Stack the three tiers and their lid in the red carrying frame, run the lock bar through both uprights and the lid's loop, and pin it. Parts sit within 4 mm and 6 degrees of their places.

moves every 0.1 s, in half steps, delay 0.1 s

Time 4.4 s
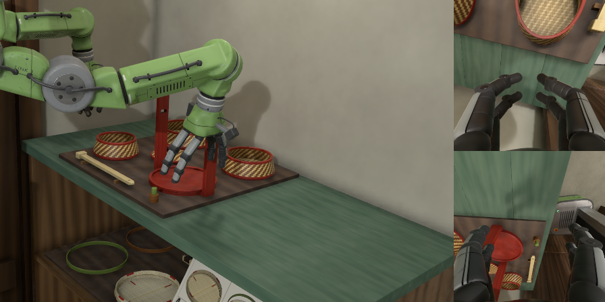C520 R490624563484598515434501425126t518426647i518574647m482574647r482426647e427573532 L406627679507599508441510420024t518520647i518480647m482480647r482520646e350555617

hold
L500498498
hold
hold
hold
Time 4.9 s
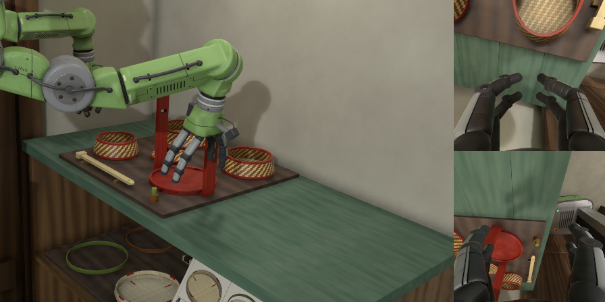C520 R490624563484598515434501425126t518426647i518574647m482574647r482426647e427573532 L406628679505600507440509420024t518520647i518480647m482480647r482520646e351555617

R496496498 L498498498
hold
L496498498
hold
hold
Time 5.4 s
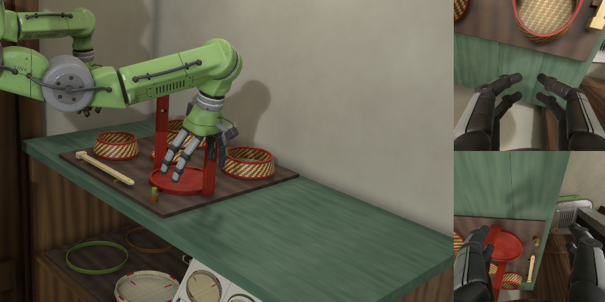C520 R490623563484598515434501425126t518426647i518574647m482574647r482426647e427573532 L406628679505600507440509420024t518520647i518480647m482480647r482520646e351555617

B501499499
B508496493
B520490483
B533483473
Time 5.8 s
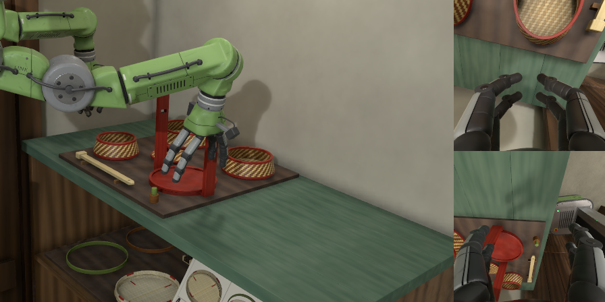C520 R491623562485598516433501426126t518426647i518574647m482574647r482426647e428573532 L409627679506600507439510421024t518520647i518480647m482480647r482520646e352555617

R508506503 L510504503 B541477466
B546474462
B547474462
B543477465
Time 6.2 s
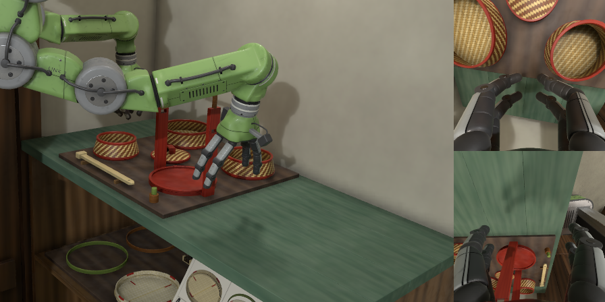C520 R512624556486598517426501433126t518426647i518574647m482574647r482426647e443573532 L441628681506600506432509427024t518520647i518480647m482480647r482520646e376555624

B535481471
R487492495500500498500 B523487480
B511494491
hold
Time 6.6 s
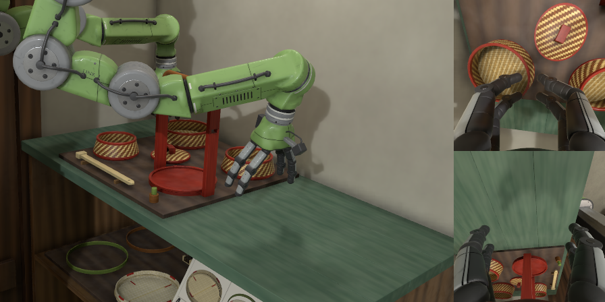C520 R527624550487598518421501438126t518426647i518574647m482574647r482426647e457573531 L466628679506600506427509433024t518520647i518480647m482480647r482520646e398555627

hold
L496498500500500498500
hold
hold
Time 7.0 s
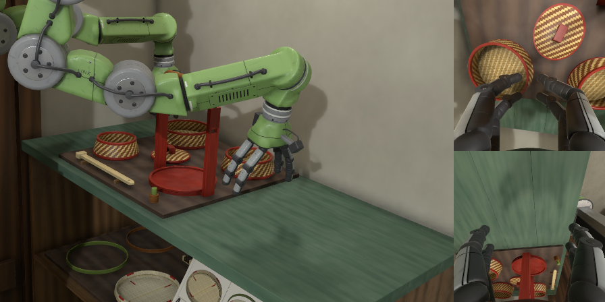C520 R525623550488598518421501438126t518426647i518574647m482574647r482426647e458573531 L464627679507600506427510433024t518520647i518480647m482480647r482520646e399555628

hold
hold
hold
hold
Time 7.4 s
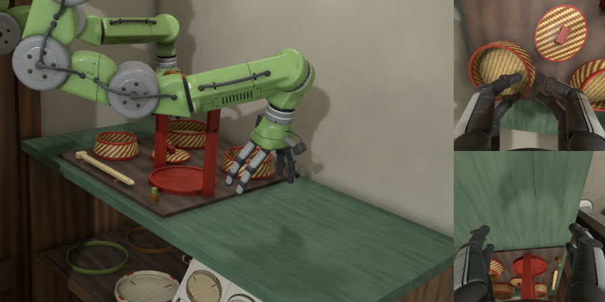C520 R527624550487598518421501438126t518426647i518574647m482574647r482426647e458573531 L465628679507600506427509433024t518520647i518480647m482480647r482520646e399555628

hold
Re502498502 L494518505e500516504
L493538509
L493554509
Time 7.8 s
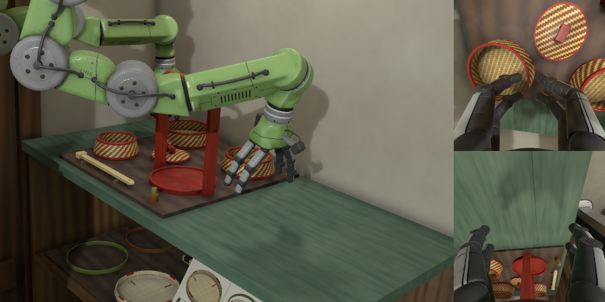C520 R526623550487598518421501438126t518426647i518574647m482574647r482426647e458573531 L464630679507600506427509433024t518520647i518480647m482480647r482520646e399556628

L496552504t500497500i500503500m500504500r500498500
L498546500t500495500i500505500m500506500r500495500
L500534500t500495500i500505500
L498520500t500495500i500505500m500501500r500495500
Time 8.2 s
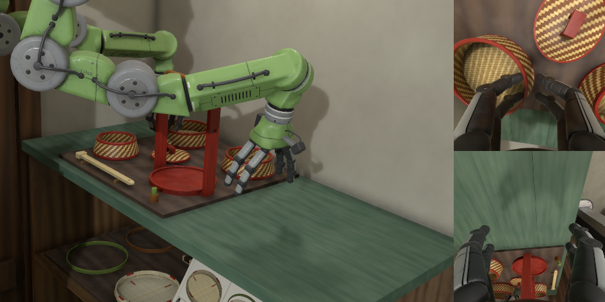C520 R526623550487598518421501438126t518426647i518574647m482574647r482426647e458573531 L464640680507600506427509433017t518516647i518483647m482483647r482517646e400561629

Lt500495500i500505500r500495500
L498500498t500495500i500505500r500495500
L498500498t500495500i500501500r500495500
Lt500495500r500495500
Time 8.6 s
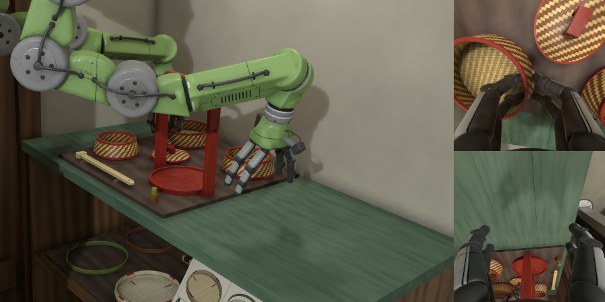C520 R526623550487598518421501438126t518426647i518574647m482574647r482426647e458573531 L464642680507600506427509433006t518510647i518487647m482484647r482511647e400562629

Lt500495500r500495500
Lt500499500r500495500
Lt500496498i500508498m500507498r500495498
L498494500t500490495i500518493m500517494r500487493
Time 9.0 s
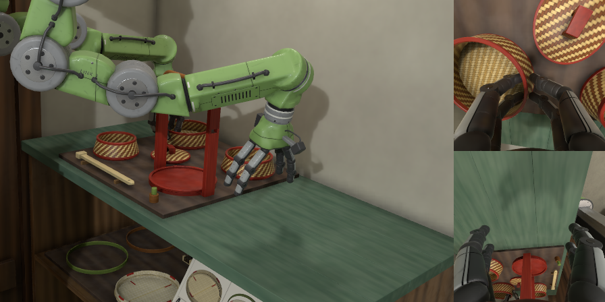C520 R526623550487598518421501438126t518426647i518574647m482574647r482426647e458573531 L464642680507600506427509433004t518507647i518486647m482484647r482506647e400562629

L500488500t500484491i500525487m500524488r500480487
L500478500t500484491i500525487r500480488
L498466498r500480488
L496452500m500521490
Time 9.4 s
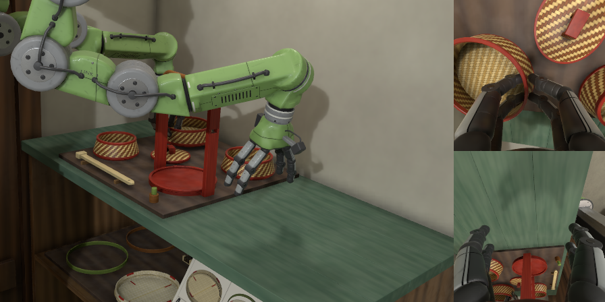C520 R526623550487598518421501438126t518426647i518574647m482574647r482426647e458573531 L464640680507600506427509433000t519504646i518489647m482488645r482505645e400561629

L496442500
L498442500t500486492i500525487
L498454498
L498474498
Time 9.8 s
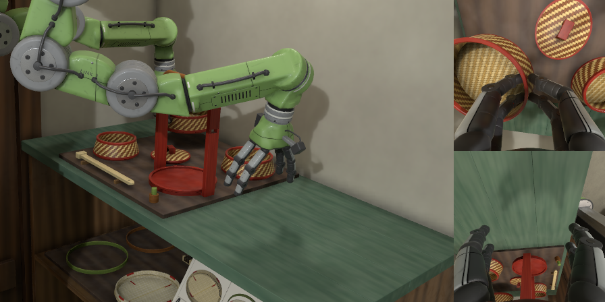C520 R526623550487598518421501438126t518426647i518574647m482574647r482426647e458573531 L464629680507600506427510433000t519504646i518489647m482488646r482505645e399557629

Le496542496
hold
Le496546496
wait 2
L485496490e487512489
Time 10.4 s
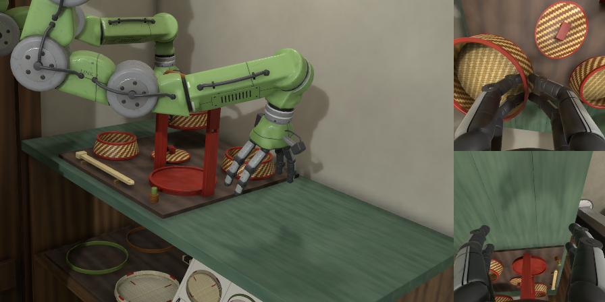C520 R526623550487598518421501438126t518426647i518574647m482574647r482426647e458573531 L464627680507600506427509433000t519504645i518489647m482488646r482505645e399555628

Re502500502 L471496475e471524475
L450498449
L436494430
L425494419
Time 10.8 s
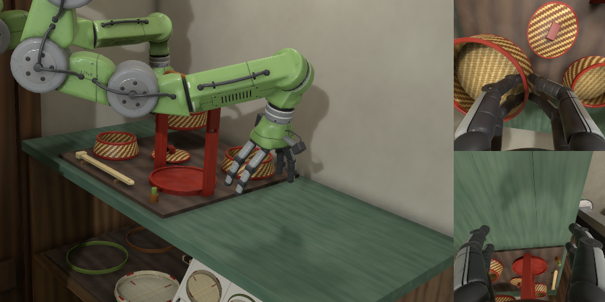C520 R526623550487598518421501438126t518426647i518574647m482574647r482426647e458573531 L459627675507600506427510433000t519504645i518489647m482488646r482505645e393559623

L421496418498500500500
L419498418
L421498418496498502500
L421498416
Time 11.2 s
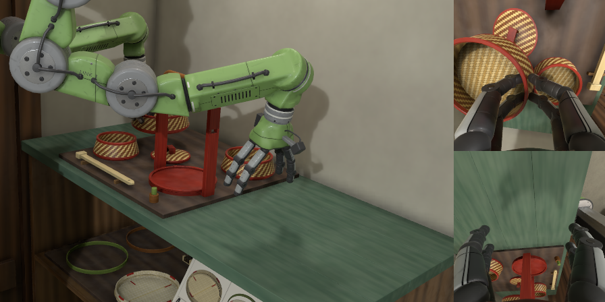C520 R526623550487598518421501438126t518426647i518574647m482574647r482426647e458573531 L444626659508599506427510433000t519504645i518489647m482488646r482505645e376569609

L418498414
L416500410t500486493i500526486r500481489
L418502408498500502500
L427502401496500502500
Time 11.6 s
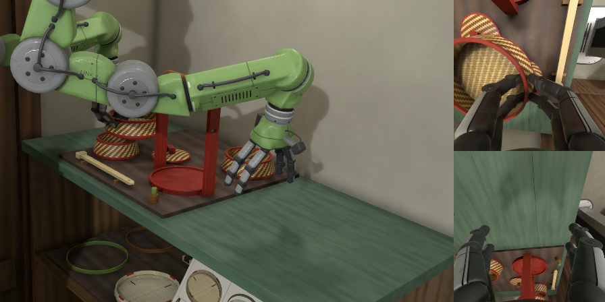C520 R526623550487598518421501438126t518426647i518574647m482574647r482426647e458573531 L428625641507600506427509432000t519504645i518489647m482488646r482505645e358571597

L440502394
L466504391
L492504390
L520506389
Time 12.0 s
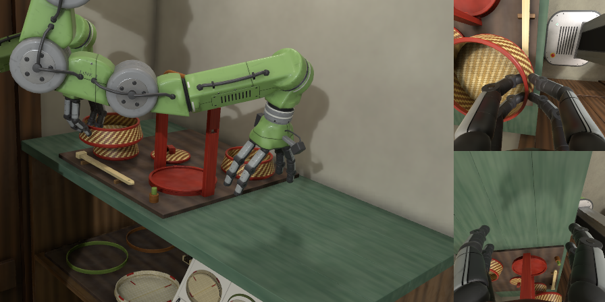C520 R526623550487598518421501438126t518426647i518574647m482574647r482426647e458573531 L416625620507600505427508432000t519505646i518489647m482488646r482505645e340578592

L543508393496500502500
L564508401
L575508408
L579510413
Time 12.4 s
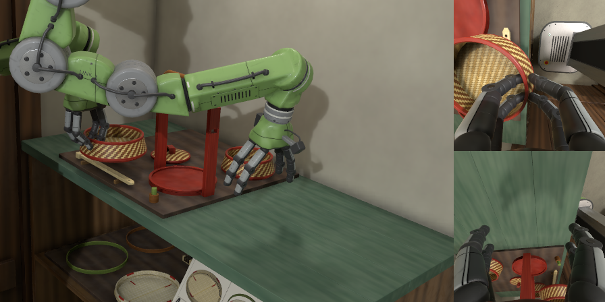C520 R526623550487598518421501438126t518426647i518574647m482574647r482426647e458573531 L424627599505600504427507432000t519504646i518489647m482489646r482505645e345578601

L582510419
L590510436
L596508462
L593508508
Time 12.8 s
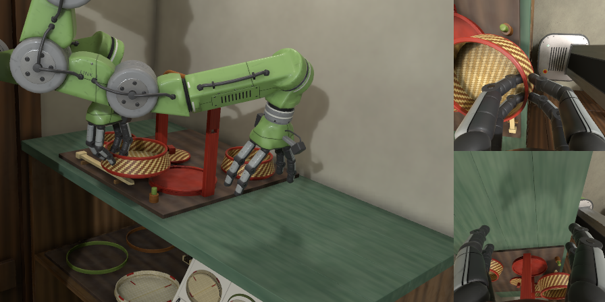C520 R526623550487598518421501438126t518426647i518574647m482574647r482426647e458573531 L441629583504600504427506432000t519504646i518489646m482489646r482505645e364579599

L587510547500500496500
L577520564503500494500
L567526559505500491500
L549524545
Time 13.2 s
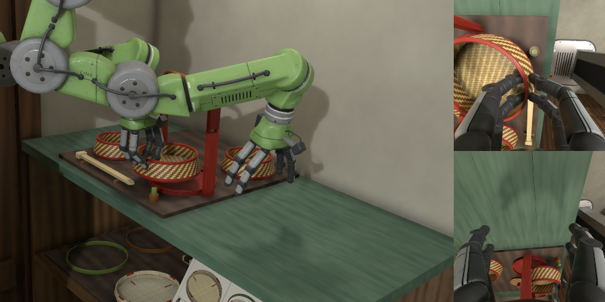C520 R526623550487598518421501438126t518426647i518574647m482574647r482426647e458573531 L459632589505600504427506432000t519504646i518489646m482489646r482505645e380580597

L532516533503500494500
L516512516
L505508506
hold
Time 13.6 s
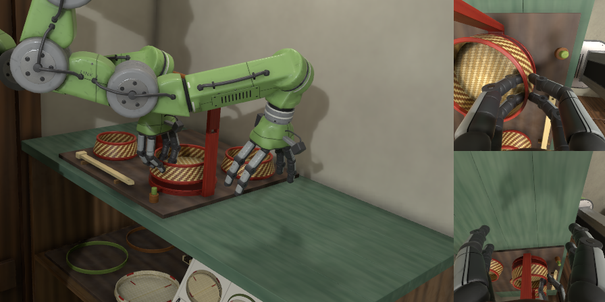C520 R526623550487598518421501438126t518426647i518574647m482574647r482426647e458573531 L467637596508600506427510432000t519504646i518489646m482489646r482505645e385581598

Lt499487493i501526485m501520490r501481490
hold
hold
L500502500
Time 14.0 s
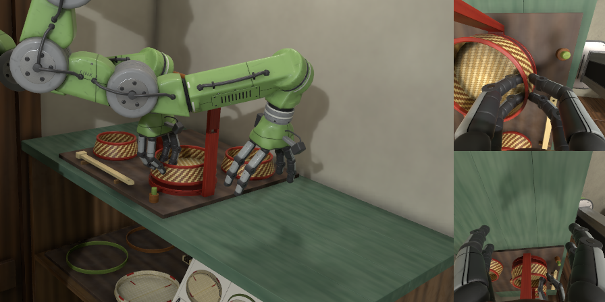C520 R526623550487598518421501438126t518426647i518574647m482574647r482426647e458573531 L467637596508599506427510432000t518505646i518489646m482489646r482505645e385582598

L500504500
L500506500500500500500
L498506500
L496508498
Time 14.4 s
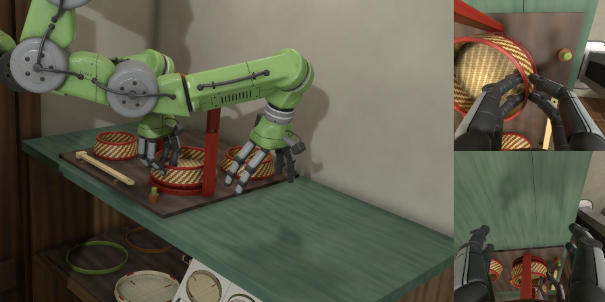C520 R526623550487598518421501438126t518426647i518574647m482574647r482426647e458573531 L468639596508599506427510432000t518505646i518489646m482489646r482505645e385582598

L494506499498500500500
hold
L498498502496500502500t500490495i500520489m500515493r500486493
L500498502496500504500t500496498i500507497m500505498r500495498
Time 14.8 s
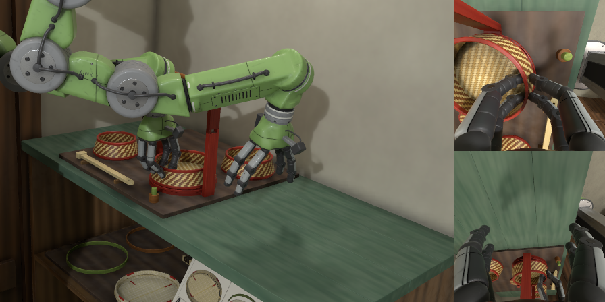C520 R526623550487598518421501438126t518426647i518574647m482574647r482426647e458573531 L467640596507600505427509432000t518505646i518489646m482489646r482505645e385582598

Lt500501500i500499500m500499500r500501500
Lt500501500i500499500m500499500
Lt500502500i500499500m500499500r500502500
Lt500502500i500499500m500498500r500502500
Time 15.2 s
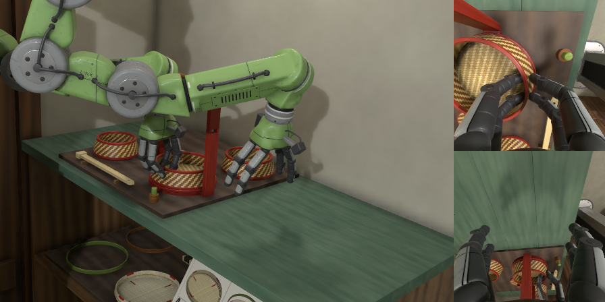C520 R526623550487598518421501438126t518426647i518574647m482574647r482426647e458573531 L468640596505600503427506432004t519507646i518487647m482486646r482506646e387582598

Lt500508500i500495499m500495500r500507500
L498500500t500511500i500490499m500490500r500512501
Lt500510500i500492500m500492500
Li500497500m500496500
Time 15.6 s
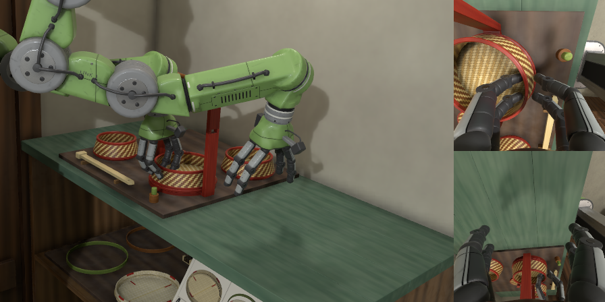C520 R526623550487598518421501438126t518426647i518574647m482574647r482426647e458573531 L468640596505600503427506432019t519516646i518481646m482480646r482515646e387582598

L498496500m500501500r500503500
L496480500m500503500
L494462501502502498500i500501500r500501500
L488438503504504496500
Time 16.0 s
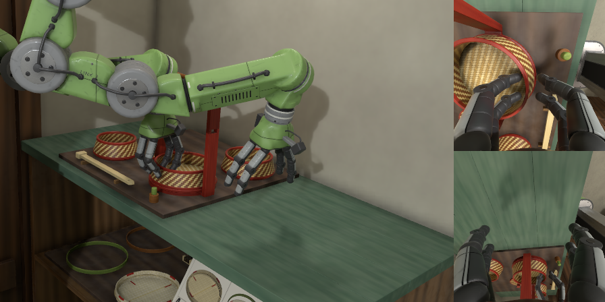C520 R526623550487598518421501438126t518426647i518574647m482574647r482426647e458573531 L468638596506600503427507432024t519520646i518479646m482479646r482519646e387581598

L479426508505508493500
L456442519503520494500
L433474529503532494500
L421494536502538496500
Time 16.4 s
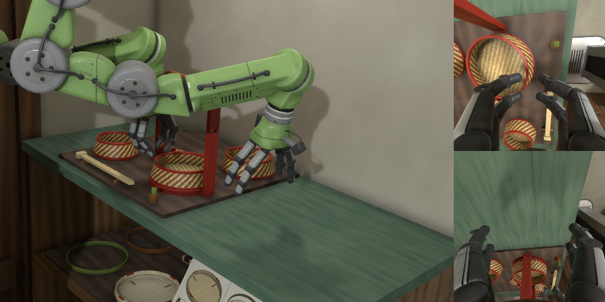C520 R526623550487598518421501438126t518426647i518574647m482574647r482426647e458573531 L462626599511599505421512440024t519520646i518480646m482480646r482520646e381578599

L420500543502540496500
L425502548502542496500
Re500498500 L431504554502540496500e431518495
L438504561502540496500
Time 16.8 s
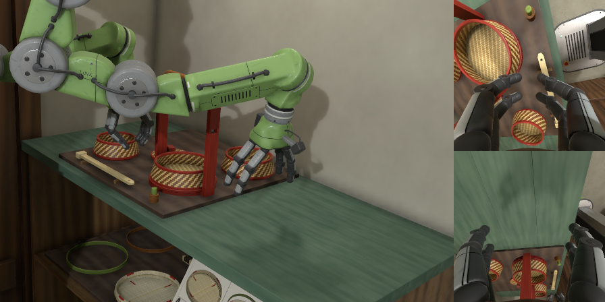C520 R526623550487598518421501438126t518426647i518574647m482574647r482426647e458573531 L447625608517599502408516465024t519520646i518480646m482480646r482520646e363581600

L445502568502540496500
L453502573504540496500
L464502576504540496500
L478504579502540496500
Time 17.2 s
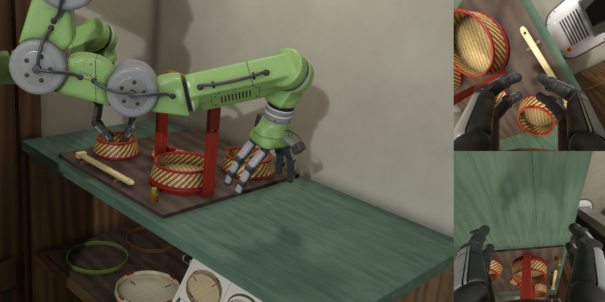C520 R526623550487598518421501438126t518426647i518574647m482574647r482426647e458572531 L437626622520598498402520492024t519520646i518480646m482480646r482520646e354584597

L495504581502540496500
L521502582504538496500
L541500586503538494500
L561500584503536494500
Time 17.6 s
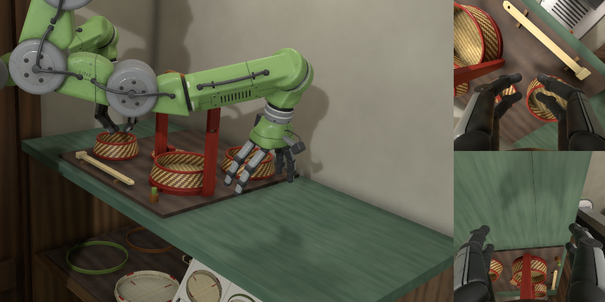C520 R526623550487598518421501438126t518426647i518574647m482574647r482426647e458572531 L438627639522597492405524520024t519520646i518480646m482480646r482520646e361586599

L579500578502532496500
L592502569504528496500
L601502558504526496500
L605504539504520496500
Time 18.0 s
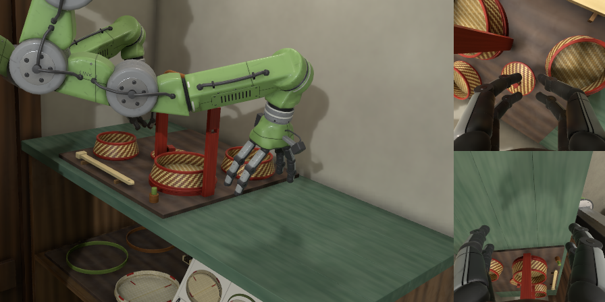C520 R526623550487598518421501438126t518426647i518574647m482574647r482426647e458572531 L455628655523597487413526541024t519520646i518480646m482480646r482520646e379585613

L609502521502516496500
L613506500502512496500
L617506486
L614508472504502498500
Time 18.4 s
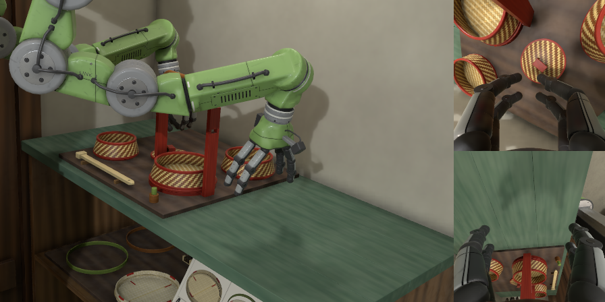C520 R526623550487598518421501438126t518426647i518574647m482574647r482426647e458572531 L477629659523596485418527551024t519520646i518480646m482480646r482520646e397580625

L611506462
L608508456502500498500
L602508457
L579508466
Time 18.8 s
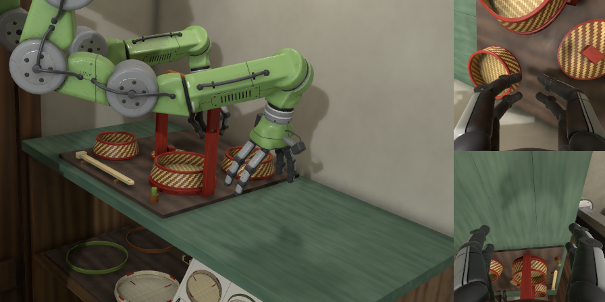C520 R526623550487598518421501438126t518426647i518574647m482574647r482426647e458572531 L500631652522596485419527552024t519520646i518480646m482480646r482520646e414572627

L552504478
L525502487
hold
hold
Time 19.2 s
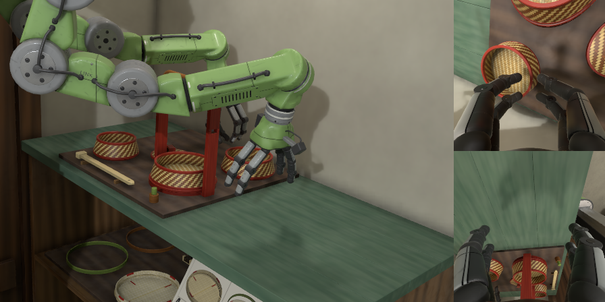C520 R526623550487598518421501438126t518426647i518574647m482574647r482426647e458572531 L510632648523596485419527552024t519520646i518480646m482480646r482520646e424565627

hold
hold
hold
L496512498e502488502
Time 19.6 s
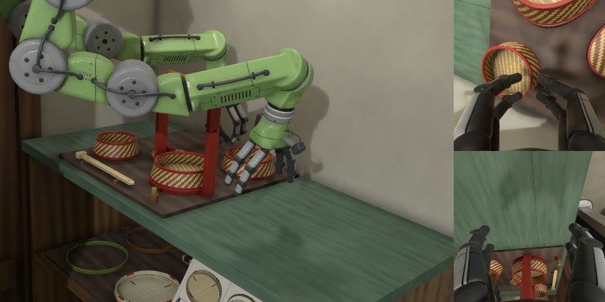C520 R526623550487598518421501438126t518426647i518574647m482574647r482426647e458572531 L510632648523596486419527552024t519520646i518480646m482480646r482520646e424566627

L494526501
L496536500500500498500
L496540500t500498500i500502500m500502500r500498500
L498532502t500496500i500504500m500504500r500496500
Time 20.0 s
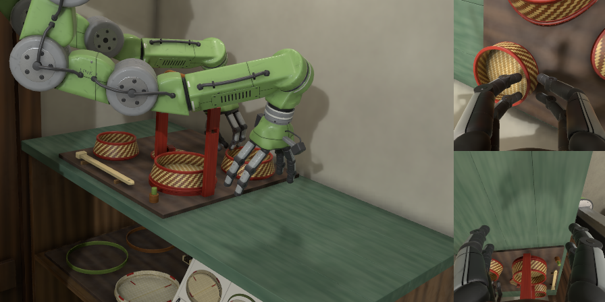C520 R526623550487598518421501438126t518426647i518574647m482574647r482426647e458572531 L510638648523596485419528552024t519520646i518480646m482480646r482520646e425565627

L496524500i500504500r500496500
L498514500t500496500i500504500m500501500r500496500
L498506498t500496500i500504500m500499500r500496500
Li500504500m500498500r500496500
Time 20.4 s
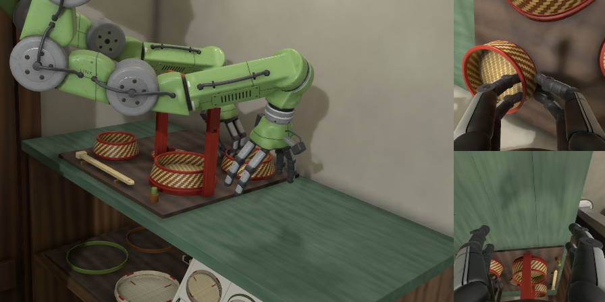C520 R526623550487598518421501438126t518426647i518574647m482574647r482426647e458572531 L510643648524596485419528552014t519515646i518484646m482483646r482515646e425566627

Lt500496500i500504500r500496500
L496498500t500496500i500505500r500495500
Li500499500r500495500
Lt500496501r500495500
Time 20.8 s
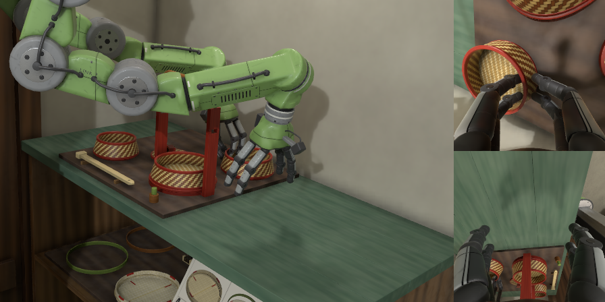C520 R526623550487598518421501438126t518426647i518574647m482574647r482426647e458572531 L510643648524596485419528552006t519510646i518488647m482481646r482510646e426566627

Lt500501500r500498500
L498494498t500497498i500510496m500506498r500495497
L498488498t500493496i500517494m500513496r500488494
L498478498t500489494i500521491m500518493r500484491
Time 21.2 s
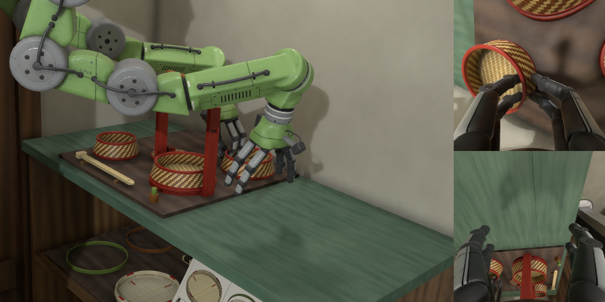C520 R526623550487598518421501438126t518426647i518574647m482574647r482426647e458572531 L510643648524596486419528552004t519508646i518488646m482484646r482507646e426566627

L498464500t500492496i500515494m500512495r500488494
L496450500t500494497i500510496m500507497r500492496
L496440500m500506498
L496442500t500493497i500511495m500507497r500492496
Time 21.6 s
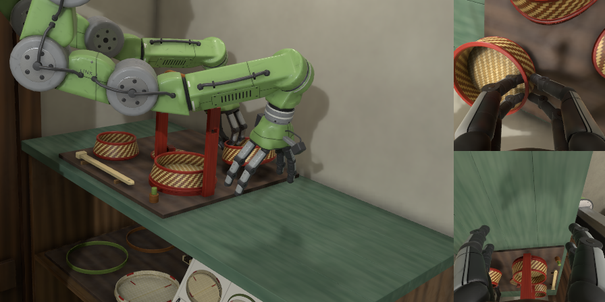C520 R526623550487598518421501438126t518426647i518574647m482574647r482426647e458572531 L510635648524596486419528552001t519507645i518490646m482486645r482505645e425565627

L498452500t500492496i500513494m500510496r500490495
L496472500t500491496i500515493m500512495r500488494
Lt500490496i500516493
Lm500512495
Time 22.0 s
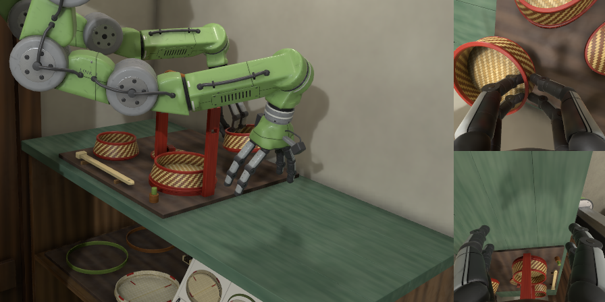C520 R526623550487598518421501438126t518426647i518574647m482574647r482426647e458572531 L510627648524596486419528552001t519507645i518490646m482487645r482505645e424563627

hold
L496498500
L483496506500500500500
L465496516500500502500
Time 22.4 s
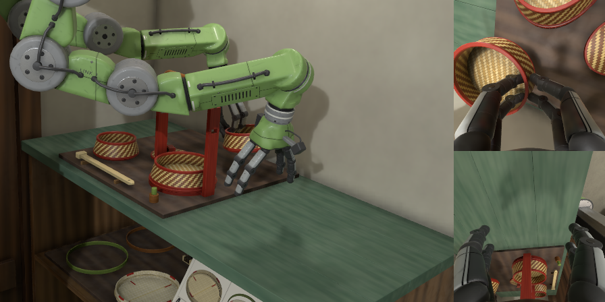C520 R526623550487598518421501438126t518426647i518574647m482574647r482426647e458572531 L510628649524596486419528552001t519507645i518490646m482487645r482505645e424563627

L439496533502500504500
L416496547503500506500
L403496555505500506500e445534510
L402494559505500508500e447530510
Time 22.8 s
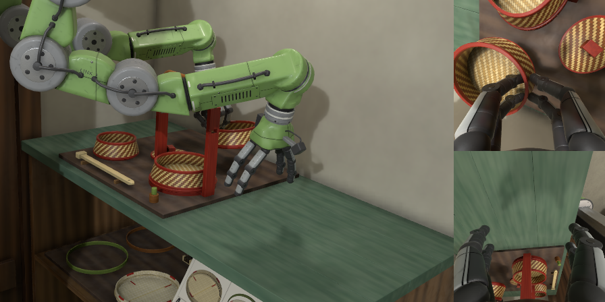C520 R526623550487598518421501438126t518426647i518574647m482574647r482426647e458572531 L497627656521597488418524552001t519507645i518490646m482487645r482505645e417567627

L401496557505500508500
L403496555503500508500
L399494551503498508500
L395490549505496508500
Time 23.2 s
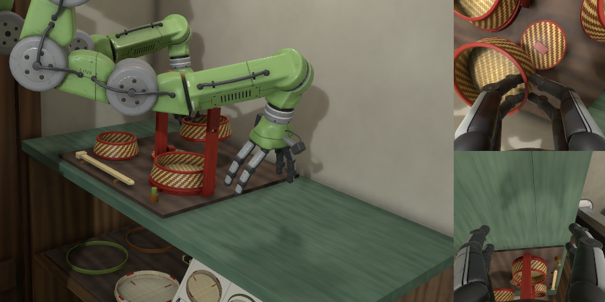C520 R526623550487598518421501438126t518426647i518574647m482574647r482426647e458572531 L477626667517598491417519553001t519507645i518490646m482487645r482505645e405573629

L389492534505492508500
L387496514503486508500i500517492r500489495
L390496488501480508500
L394496463501474506500
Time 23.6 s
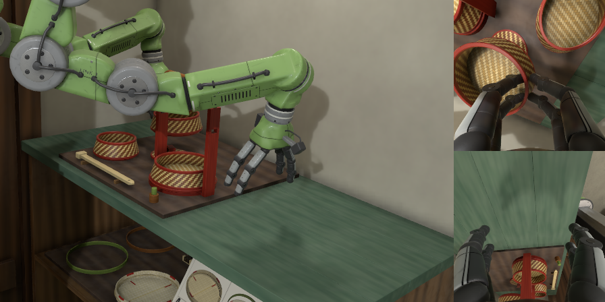C520 R526623550487598518421501438126t518426647i518574647m482574647r482426647e458572531 L455625673513599495413514547000t519507645i518490646m482487645r482505645e392576626

L403498442500470504500
L412498427498466502500e422516424
L415498419498466502500e419514422
L418500414498466502500
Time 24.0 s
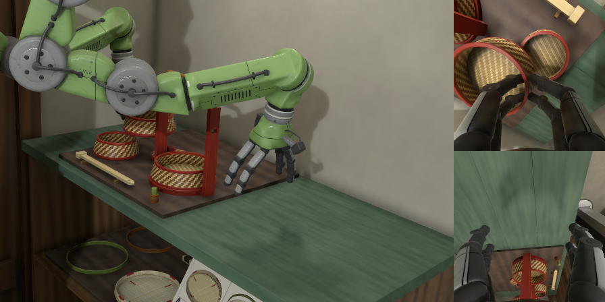C520 R526623550487598518421501438126t518426647i518574647m482574647r482426647e458572531 L436624661512599499404512527000t519507645i518490646m482487645r482504645e376580612

L422500410498464502500
L428500409498464500500
L442500404498464500500
L457500396496462500500
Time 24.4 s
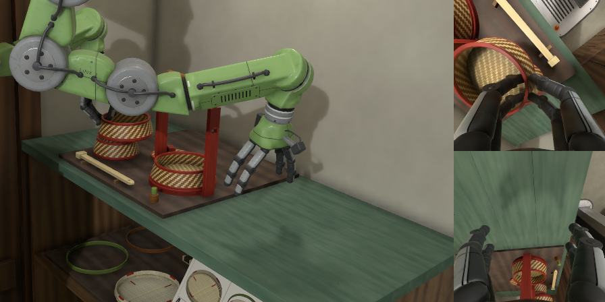C520 R526623550487598518421501438126t518426647i518574647m482574647r482426647e458572531 L421624643512599502401512502000t519507645i518490646m482487645r482504645e358580595

L478500388496462500500
L498502386498464500500
L520502389498468500500
L539502395498472500500
